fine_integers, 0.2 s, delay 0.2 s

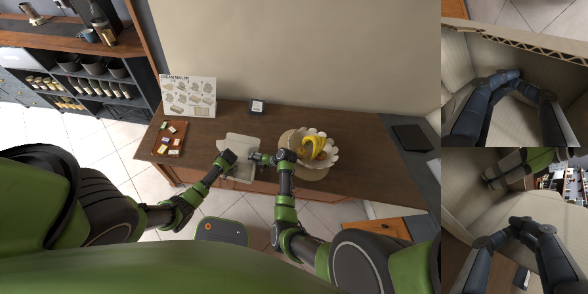R 532 -91 115, 30 81 -50, 17 46 87, 0, tips 0 3 141, 12 -1 143, -12 -4 142. L 481 -5 18, 16 -45 -88, 5 89 -45, 0, tips 0 -4 139, 12 0 143, -12 1 144. Base. Camera 96 11 925, 51 9 -86, 18 -98 0
53179,-9120,11507,4576,25319,14692,0,0,324,14053,1151,-57,14289,-1152,-415,14220,48150,-522,1763,211,28893,-6979,0,0,-356,13907,1151,-43,14292,-1152,134,14412,0,0,0

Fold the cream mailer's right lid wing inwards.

50598,-12214,11752,3421,25873,15014,0,0,2239,12717,1151,-1502,13447,-1151,-1856,13378,48055,-463,1141,221,28899,-6943,0,0,-1949,12783,1151,1740,13388,-1152,1954,13322,0,1,-1
